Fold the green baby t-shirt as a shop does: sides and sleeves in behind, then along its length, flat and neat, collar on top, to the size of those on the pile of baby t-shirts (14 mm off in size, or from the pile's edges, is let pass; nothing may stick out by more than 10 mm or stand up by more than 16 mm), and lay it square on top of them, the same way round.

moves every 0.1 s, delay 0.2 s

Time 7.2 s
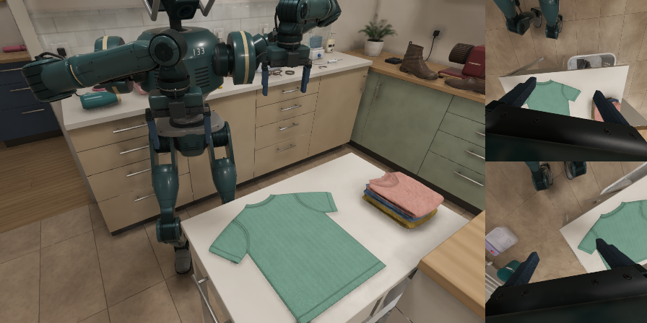C535 R464585390501600500598499522110e392551400 L532575444499600501598501521110e570527509

hold
B503501506
B511502521
B520504539
B527506551
B528506553
B524505546
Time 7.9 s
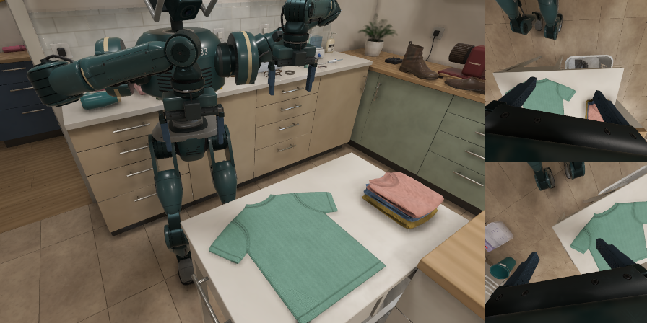C535 R475585386501600500596499529110e399551393 L538575446499600500596500529110e571526512

B515503531
B506502513
hold
B500500500
B502500503
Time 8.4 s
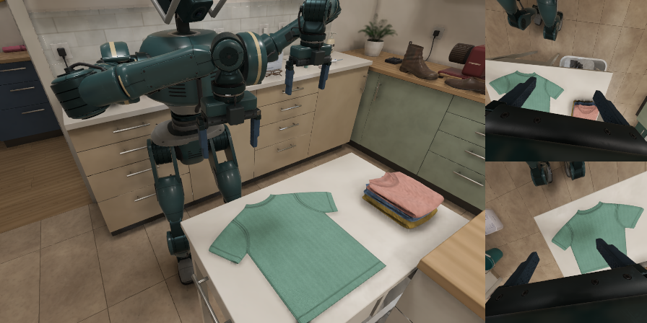C535 R493585382500600500591499541110e420551379 L549575449499600500592501540110e573527520

B503500506
B504501507
B505501509
B505501510
B506501511
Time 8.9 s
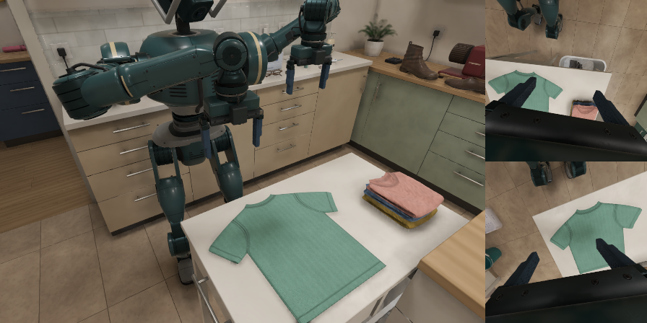C535 R495585382501600500591499542110e423551377 L550575450499600500591501542110e573527521

B507501512
B507501514
B507502515
B508502515
B509502516
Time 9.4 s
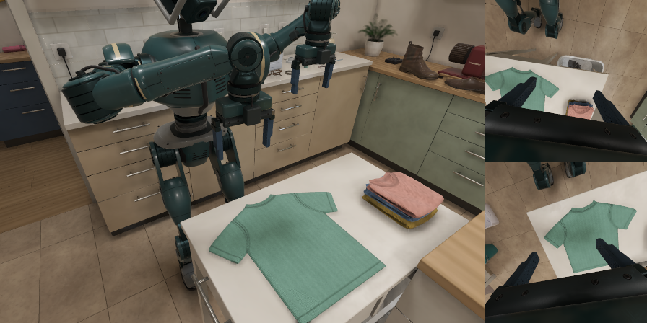C535 R501585381501600500589499546110e428551374 L553575451499600500589501546110e573527523

B509501517
B509501517
B509502517
B509502518
B509502518
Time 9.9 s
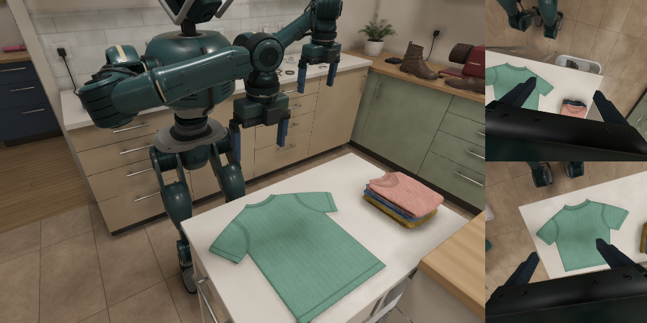C535 R511585381501600500586499551110e438551369 L558575454499600500586501551110e574527527

B509502518
B509502518
B509502518
B509502517
B508501516
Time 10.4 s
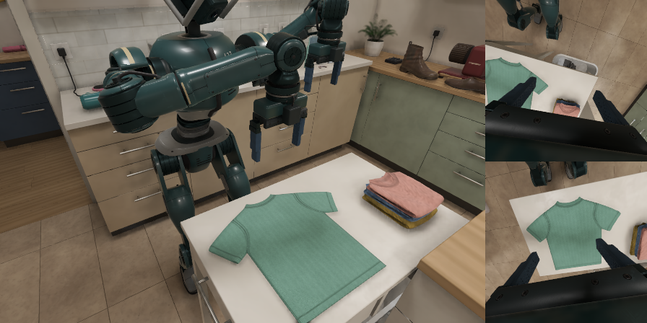C535 R521585381501600500582499557110e449551364 L563575457499600500582501557110e574527531

B508501515
B508501515
B507502514
B507502513
B506501511
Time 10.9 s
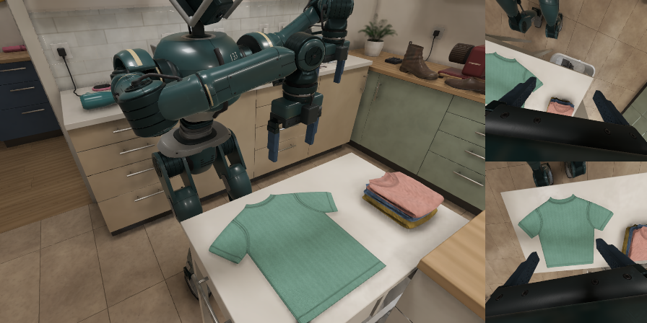C535 R529585382501600500579499562110e459551360 L567575460499600500579501562110e574527535

B505501510
B504501509
B504501508
B504500506
B503500505
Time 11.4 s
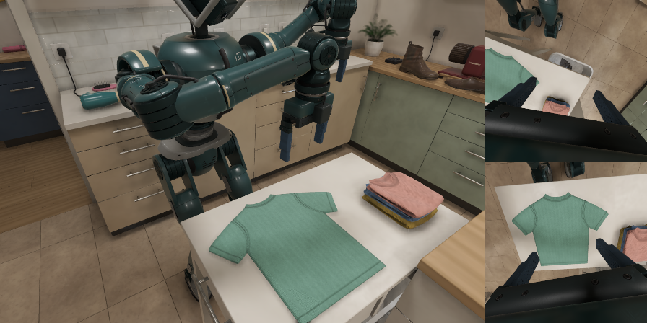C535 R536585383500600500576499565110e467551358 L570575463499600500576501565110e573527538

hold
B501500502
hold
hold
hold
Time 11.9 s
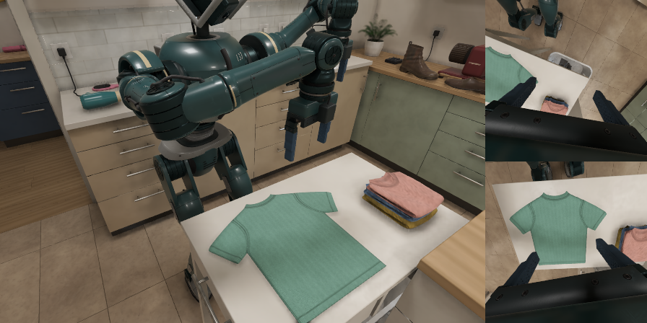C535 R537585383501600500575499566110e469551358 L571575463499600500575501566110e573527538

hold
hold
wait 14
B500500502
B500500511
B500500527
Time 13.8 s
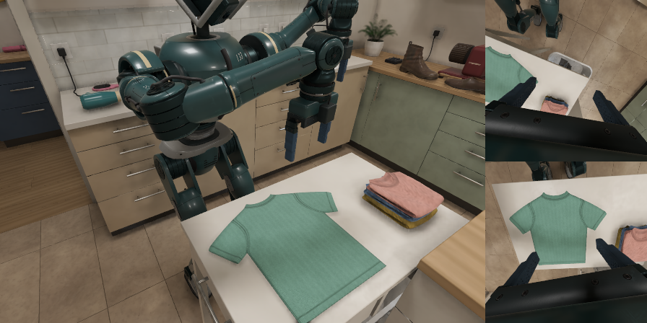C535 R537585383501600501575499566110e469551357 L571575463499600500575501566110e573527538

B500500544
B500500557
B500500564
B500500565
B500500561
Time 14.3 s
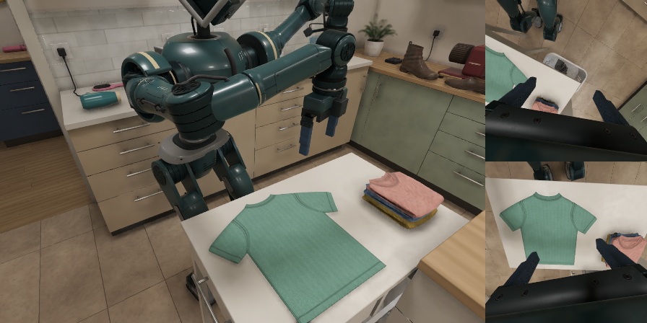C535 R549585394500600501565499576110e488551360 L571575478499600500565501576110e560527555

B500500551
B500500536
B500500518
hold
hold
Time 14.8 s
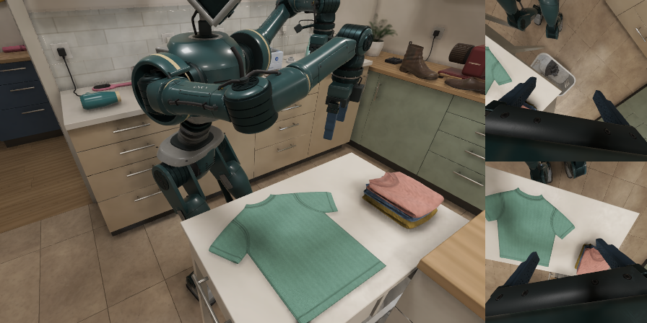C535 R562585410500600501550499586110e505551364 L568575497499600500551501586110e546527569

hold
hold
R501500496500501500460
R501501490500503500460e495493496
R502502485499505500460e492490494
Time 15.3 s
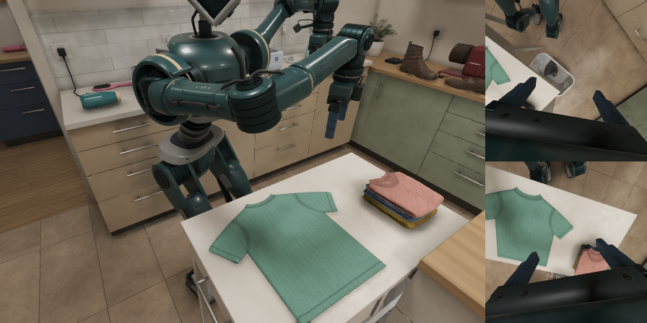C535 R562585410500600501550499587110e506551364 L568575497499600500550501586110e546527569

R503502482499506499460e492494493
R504503480500506499460
R505505477500507500460
R505508475499508500461
R506511473499509499500
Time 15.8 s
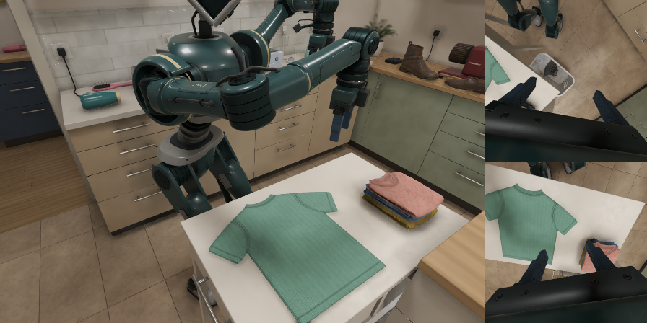C535 R563586403501600500557499582069e502548361 L568575497499600500550501587110e546527569

R507514471499510499500
R507516470499510499500
R508518469499510499500
R509520469499510499500
R510522469499510500500
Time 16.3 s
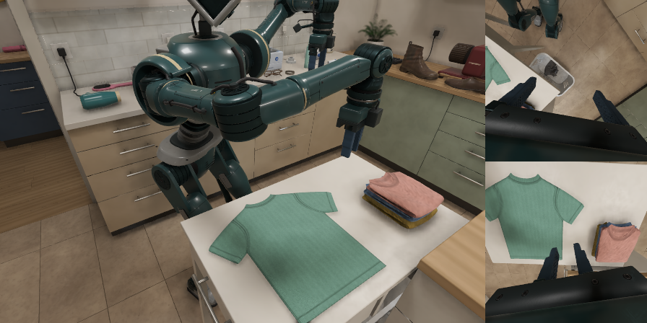C535 R566592388502600498570500571030e499552357 L568575497499600500550501587110e546527569

R510524469499510500500
R510526469499510499500
R510526470499509499500
R510528471499507499500
R510530473499504499500
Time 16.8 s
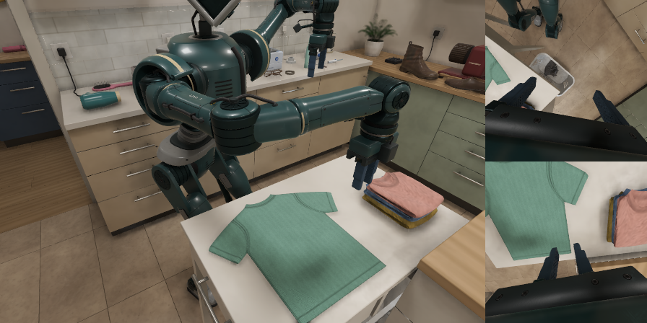C535 R571605371502600497582500557030e497558355 L568575497499600500550501587110e546527569

R510534475
R510538477
R509539479
R508536482
R506530486
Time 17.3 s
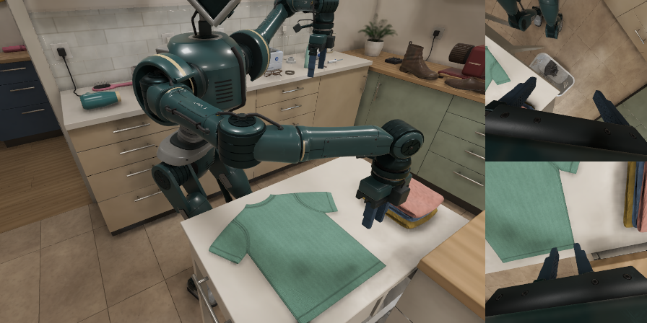C535 R576622357503600496586500551030e500566357 L568575497499600500550501587110e546527569

R505523489
R503513493
hold
hold
hold
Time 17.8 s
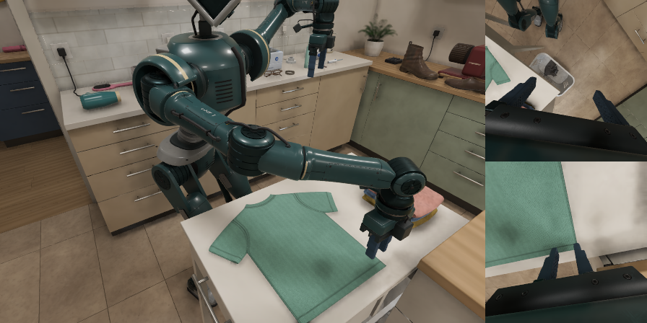C535 R579636349503600496586500551030e504573362 L568575497499600500550501587110e546527569

hold
R500500500
L500501500498499501500
L501502500496497503500
L502503500494496504500e500511507
L503505500493495505500
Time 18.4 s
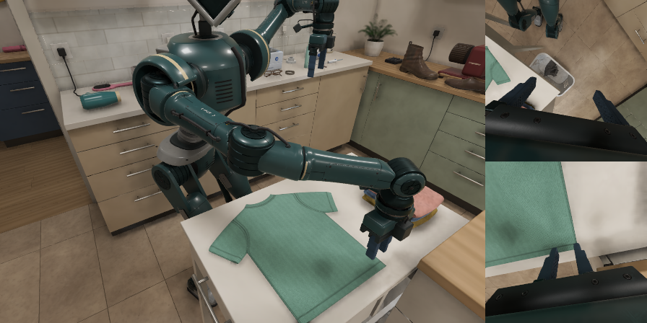C535 R579636349503600496586500551030e504573362 L568575497499600499550502587110e546527570

L503506499491493507500e499517510
L503507498489492509500e499522512
L503507496487492510500e500527512
L503509494485492511500e501531511
L504510491484491513500e502535510
